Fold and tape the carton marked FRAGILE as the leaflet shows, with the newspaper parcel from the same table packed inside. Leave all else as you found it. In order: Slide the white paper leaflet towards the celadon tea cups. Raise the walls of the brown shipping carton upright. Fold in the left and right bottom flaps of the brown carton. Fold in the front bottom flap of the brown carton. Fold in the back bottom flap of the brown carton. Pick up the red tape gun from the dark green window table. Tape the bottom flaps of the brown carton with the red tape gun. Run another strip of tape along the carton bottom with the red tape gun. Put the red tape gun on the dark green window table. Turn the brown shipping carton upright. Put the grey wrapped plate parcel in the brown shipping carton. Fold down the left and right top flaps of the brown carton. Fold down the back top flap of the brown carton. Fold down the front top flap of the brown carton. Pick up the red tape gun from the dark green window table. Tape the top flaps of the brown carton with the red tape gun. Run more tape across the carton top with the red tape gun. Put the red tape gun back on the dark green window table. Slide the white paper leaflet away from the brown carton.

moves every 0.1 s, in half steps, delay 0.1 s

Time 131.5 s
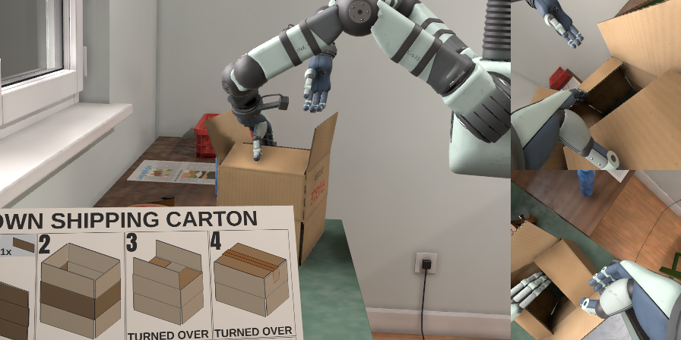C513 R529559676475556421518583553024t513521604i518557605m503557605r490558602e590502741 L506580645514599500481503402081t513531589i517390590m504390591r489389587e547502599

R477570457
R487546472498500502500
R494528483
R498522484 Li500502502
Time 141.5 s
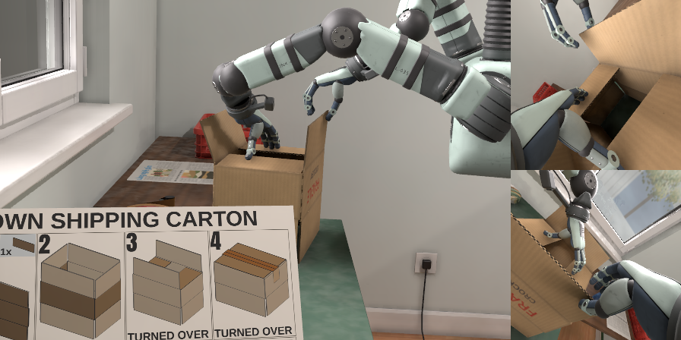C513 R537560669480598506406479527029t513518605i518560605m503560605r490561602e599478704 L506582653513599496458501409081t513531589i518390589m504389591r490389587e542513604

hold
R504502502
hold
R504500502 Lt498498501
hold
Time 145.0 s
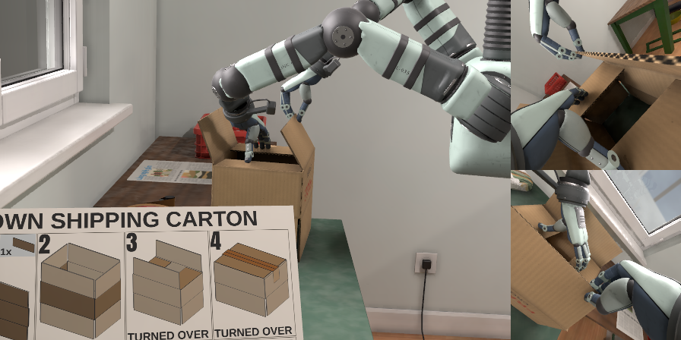C513 R524565676506600498403506522000t512532603i518541604m501542604r488543604e589487717 L503583656514599500472504404081t514531588i518390589m504388590r490389587e542512604

Lm500504502
R503512506502502500500 Lm500504502
Rt507535478i498478486m503489493r504489494 Lm500504503
L496506501498492500500m499504503
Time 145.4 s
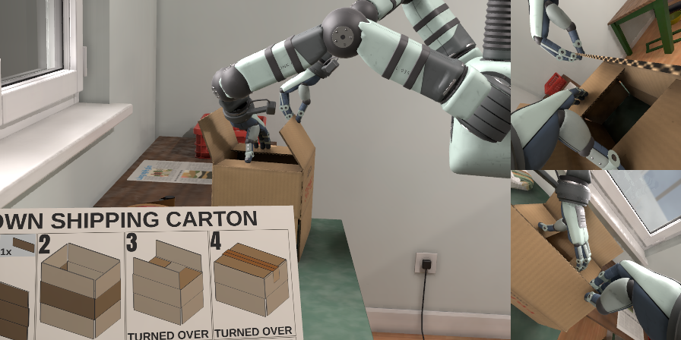C513 R524565676506600498403506522000t512532603i518541604m502543604r488543604e589487717 L504583656514599500471504404081t514531588i518390589m505388590r490389587e542513604

Rr503487493 L490506501498482500500m499505503
R501510506 L486506502498478500500
Rt505531483i498481488m501490494r502490495 L485506504498478500500m497504502
R497508510502498502500t502514495i499492496m500496498r504495498 L490506503500484500500t501499501
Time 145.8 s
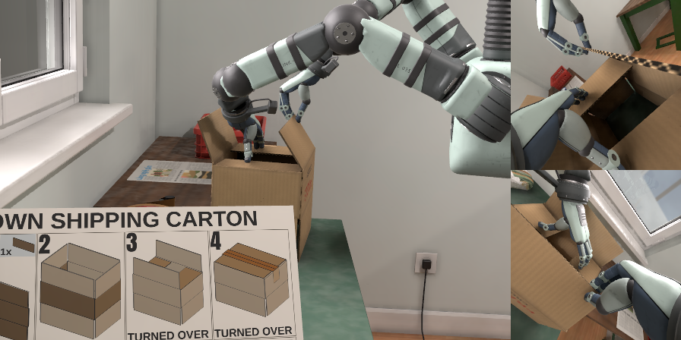C513 R524565676506600498403506522000t512531603i517541604m503542604r487543604e589487717 L501583656514599502485504401081t515531589i518390589m505390591r490389587e543511604

R493504511502494502500t501500500i500501500m501500500r502500500 L498506502500492500500m497503502
R485508510502492502500m502501500r500501500
R477514507500494502500r501500500
R473520507500496502500t500502499r500501500 Lt501499501
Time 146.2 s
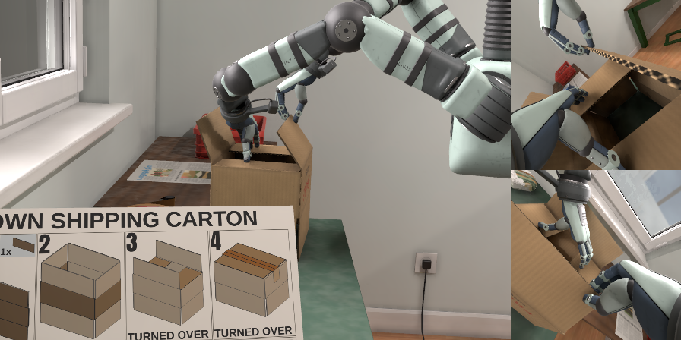C513 R520566677505600499402505517003t512527604i517543605m504544604r489544604e588488718 L500583657514599503488504401081t514531589i518390589m502390591r490389587e543510604

R471526506501498504500t500501499i500502500m500502500r501503500 Lm500502501
R473532507503494508500t500498499i500507500m500507500r501507499
R477538503502490512500t500495500i500514500m500512501r501509499 Lm501502501
R484540502502486518500t500496501i500514500r500511499
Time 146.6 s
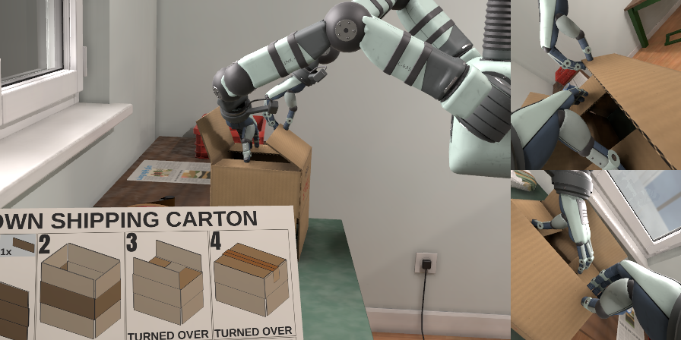C513 R514572678500600501401500512015t512522603i517550605m504550605r490550603e584492718 L500583656514599503488504401081t514531589i518390589m502390591r490389587e543510604

R490538501501482522500t500496501i500507501 Lm501501501
R496534499501482522500t501498501r499504499 Lt500499501
R500530500499486520500t501503501i500501501m500499500r500497499 Lm501501501
R510522499500490514500t501507500i500498500m500495500r500494500
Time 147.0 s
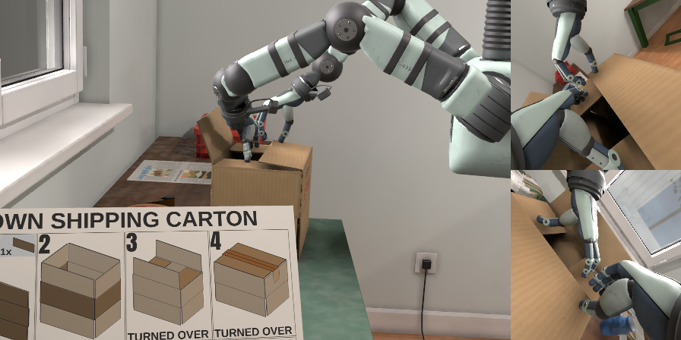C513 R511578678485599500401485501026t512518605i517557606m504556605r490556602e582495722 L500583656514599503488504401081t515531589i518390589m503390591r490389587e543510604

R520514499499494506500i500494500r500495500 Lt499499501
R527510497t500507500
R527508497500498500500i500495500 Lm500501501
R527506495500496500500t501502499i500496499m500498499
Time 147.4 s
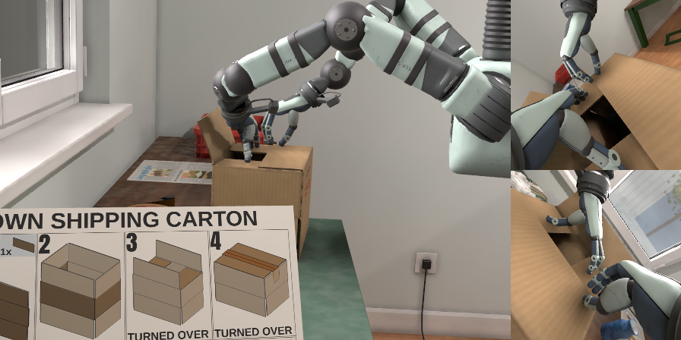C513 R515579677482598500402482498008t512530604i517552606m504551605r490552602e584495723 L500583656514599503488504401081t516531589i518390589m505390591r490389587e543510604

R529506496t501497501i500499500m499500500 Lt498499500m499500501
R529506498 Lt497499500
R527504497500498500500t500493503 Lm498500501
R520504499t500492503 Lt498500500
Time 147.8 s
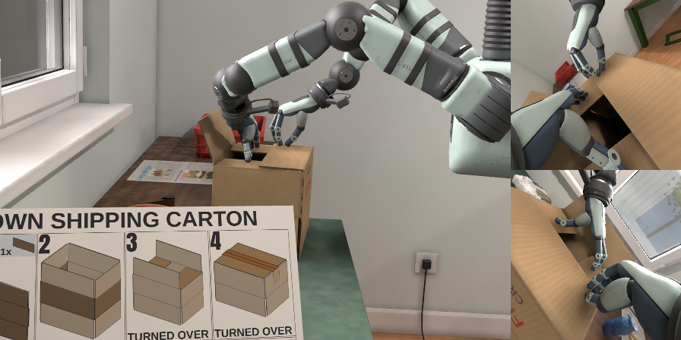C513 R520579676482598499402482496005t513533603i517551606m503551605r490552602e585493723 L500583656514599503488504401081t516531588i518390589m505389591r490389587e543510604

R512506500t500491503m501500500
Rt500490503
Rt500489503 Lt498500501m498502500
Rt500488502
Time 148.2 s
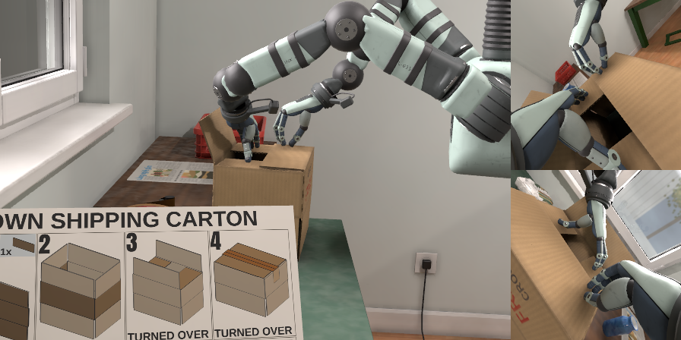C513 R521578676482598499402482496006t513532604i517551606m504551605r490552602e586493723 L500583656514599503488504401081t516532588i518390589m504389591r490389587e543510604

Lt497499501
Rt500488502 Lt496499501m498502501
R512508502 Lt495499501
R516508502t500489502 L500504500t495499501
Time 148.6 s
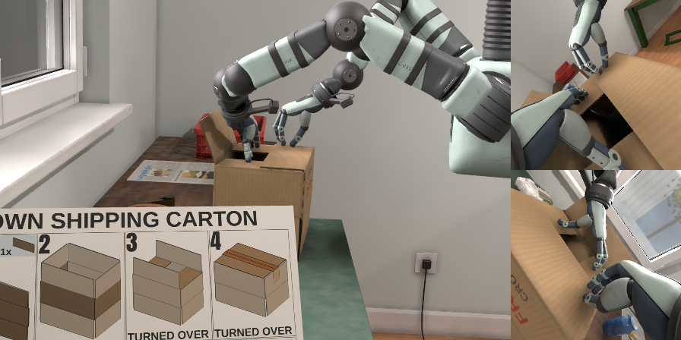C513 R522578676482598499402482496009t513529604i517551606m504551605r490552602e586493723 L500583656514599502488504401081t516532589i518390589m504389590r490389587e543510604

R514508502t500489502e493506495 L502480502496500499500t495499501m498503502
R510508501t500489502 L501450504494500499500t495499500
L504432502494500501500t498500500m500500501
L506428497t501499501i500501501m501500501r500501501
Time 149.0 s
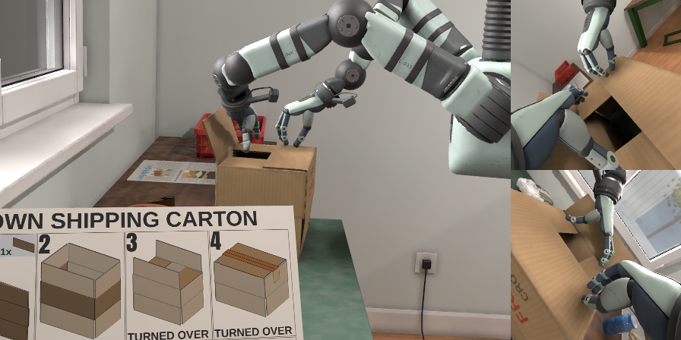C513 R523578676482598499402482496011t513527605i517551606m504551605r490552602e586493724 L500574657514599499488501401081t511531589i518390589m502391592r490389587e545506603

Rt499491501 L502436484498484504500t502496504i500505504m501503503r500505504
Rt499492501 L494444469501464508500t501492507i500508507m501507506r500508507
L491448461503452510500t501490508i500510508m501510507r500510508
Rt499493501 L491448459503450510500t500491507i500511508m500511508r500511508
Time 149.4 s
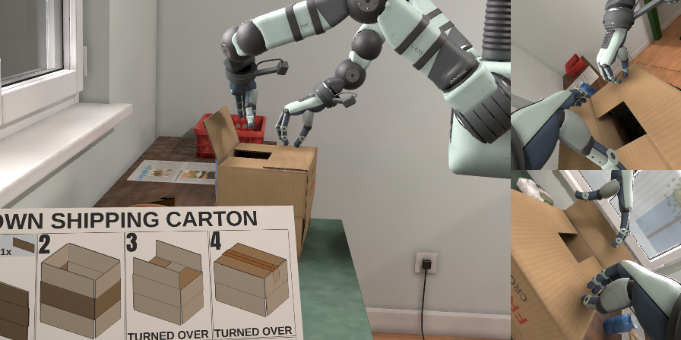C513 R523578676482598499402482496012t513526605i517551606m504551605r490552602e586493724 L498561650509600502511501401081t512524595i518397596m503397597r490396594e555492600

L491448459503450510500i500511507m500512507r500512507
Rt498494501 L493446459505450511500t500496502i500511506m500512506r500512506
L493446461505452511500t500496502i500511505m500512503r500511504
Rt498495501 L490450465503452510500t500494503i500511503m500511501r500511502
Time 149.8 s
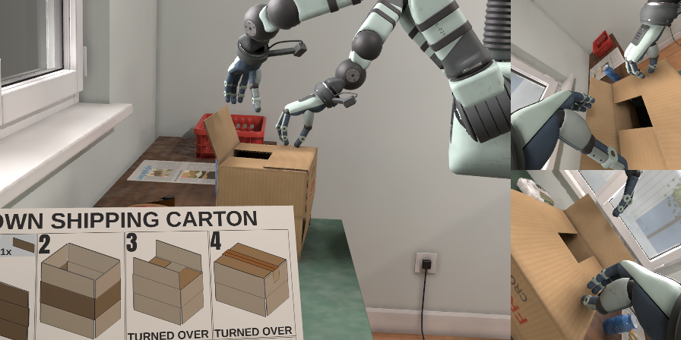C513 R523578676482598499402482496012t513526605i517551606m504551605r490552602e586493724 L496549641499600507547507412081t512517600i518410604m503412605r490410602e570481598

L481472477501452508500t500492503i500511501m500511500r500510501
Rt499495501 L469500492501454504500t500492503i500509500m500511500r500510500
Rt499495501 L458516501502454502500t500491502i500509500m500511500r500510500
L456520500499454504500t500491501i500509500m500511500r500511500
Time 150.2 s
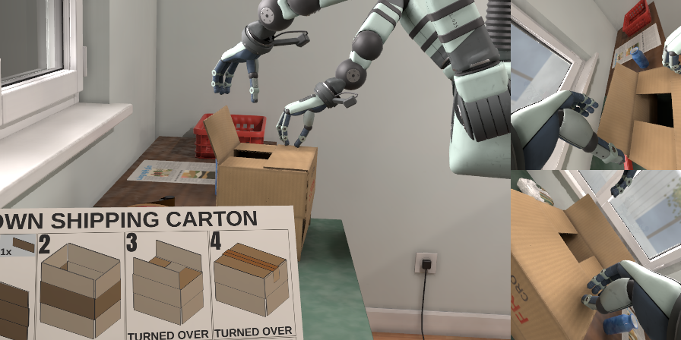C513 R523578676482598499402482496011t513527605i517551606m504551605r490552602e586493724 L488547637493600507574510434071t512508604i518423605m503425605r490423602e575478602

L456518498499454504500t500493501i500510500m500511500r500511500
Rt498496501 L454518498501454504500t500492500i500511500m500511500r500511500
L454520498501454504500t500491500i500505500m500505500r500505500
L456520498502456502500t500489500i500505500m500504500r500505500
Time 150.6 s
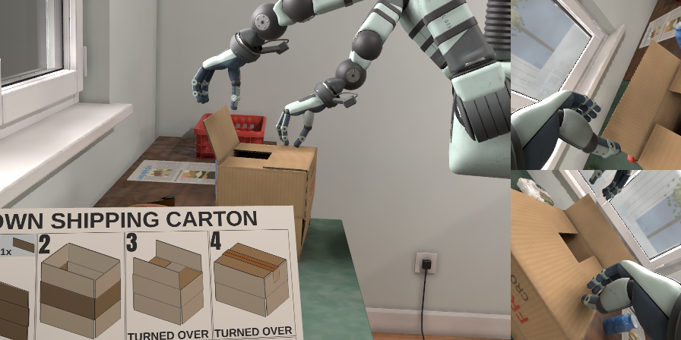C513 R523578676482598499402482496011t513527605i517551606m504551605r490552602e586493724 L478551635488599504592512464048t512497605i518435605m503438605r490436602e572481611

L472512500502470502500t500489500i500504500
Lt500489500
L502500502i500505499m500503499
Lt501500500i500501500m500500501
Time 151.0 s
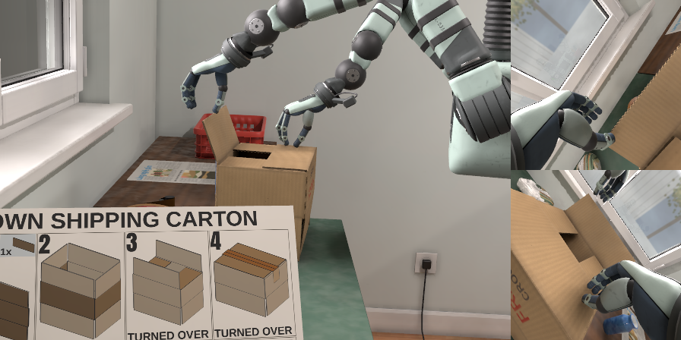C513 R523578676482598499402482496010t513528605i517551606m504551605r490552602e586493724 L474553635487599504596513476033t512485605i518440605m503440605r490439602e571483614

Lt500499500m500499500
Lt500494499i500502500m500501500
L502502502t501480496i500510498m500505499
L500504502t500498500i500499500m500499500
hold
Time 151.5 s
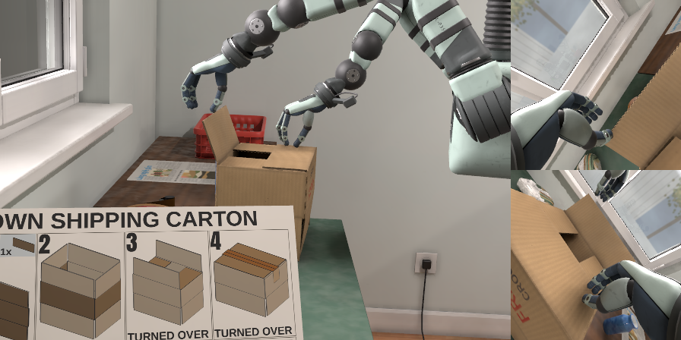C513 R523578676482598499402482496010t512528605i517551606m504551605r490552602e586493724 L474553635487599503596513476018t513474603i518446604m503443605r490439602e571483615

hold
Lm500499500
hold
L506504503
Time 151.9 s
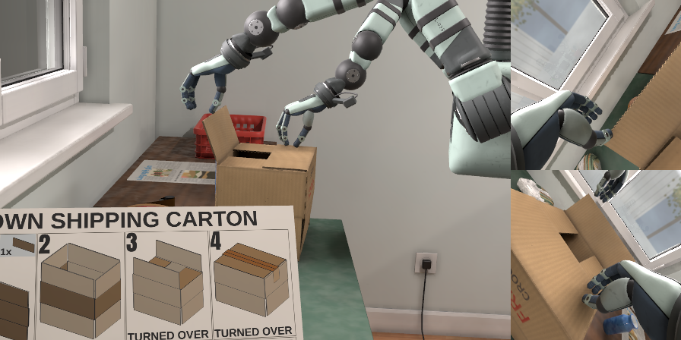C513 R523578676482598499402482496010t512528605i517551606m504551605r490552602e586493724 L473553635487599503596513476030t513481604i518440605m503439605r490439602e570483615

R504512502 L510512501
L512522502
L510532503
Rt499494501 L503530504
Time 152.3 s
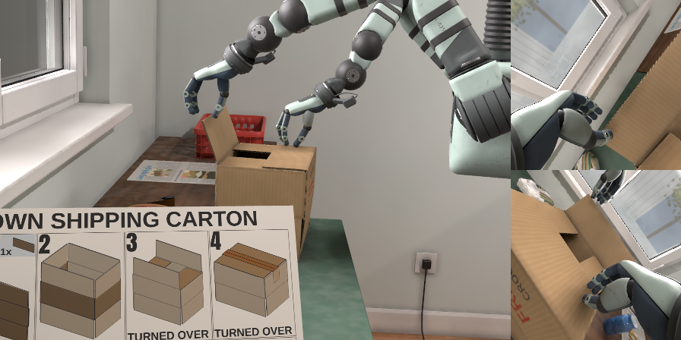C513 R523578676482598499402482496010t512528604i517551606m504551605r490552602e586493724 L475557635487599503596514476030t512482604i518440605m503439605r490439602e570484615

L501518504
R506512503 L502506502
hold
Lt500497500i500502500m500502500r500503500
Rt500493501 Lt500495500i500505500m500505500r500505500
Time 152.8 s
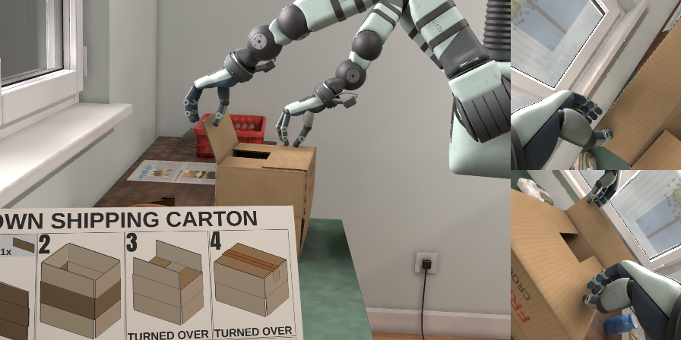C513 R523578676482598499402482496009t512529604i517551606m504551605r490552602e586493724 L475560635487599503596513476030t512482604i518440605m503439605r490439602e569484616

Lt500495500r500505500
Lt500496500i500505500m500505500r500506500
Lt500496500i500505500m500505500r500506500
Lt500496500i500505500m500505500r500506500
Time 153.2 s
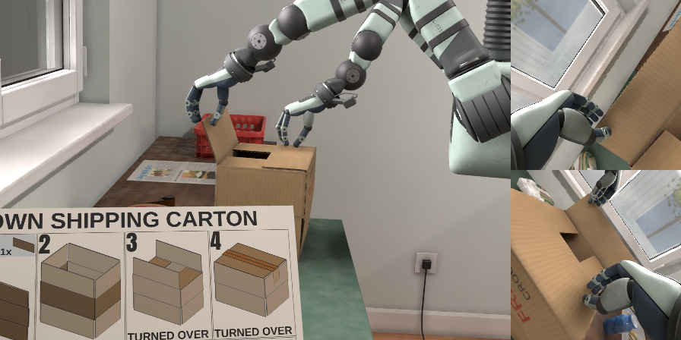C513 R523578676482598499402482496010t512528604i517551606m504551605r490552602e586493724 L475560635487599503596513476019t513476604i518445605m503445605r490445602e569484616

Lt500496500i500505500m500505500r500506500
Rt500493502 Lt500496500i500505500m500505500r500506500
Lt500496500i500505500m500505500r500506500
Lt500496500i500505500m500505500r500506500
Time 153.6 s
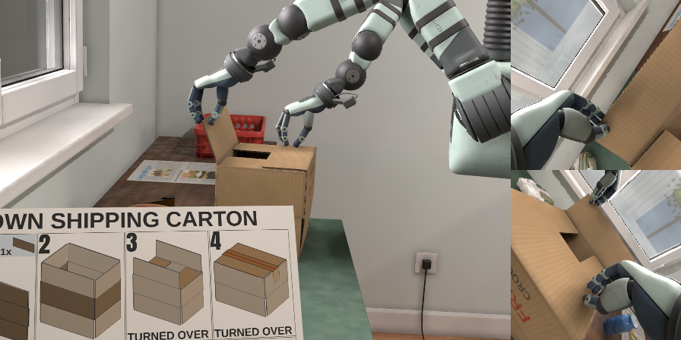C513 R523578676482598499402482496010t512529604i517551606m504551605r490552602e586493724 L475560635487599503596513476008t513471604i518451605m503451605r490453603e569484616

Lt500496500i500506500m500505500
Lt499500500m500505500r500501499
Lt501486495i499508496m500503498r500503498
Lt504470485i498516491m501506496r501505498
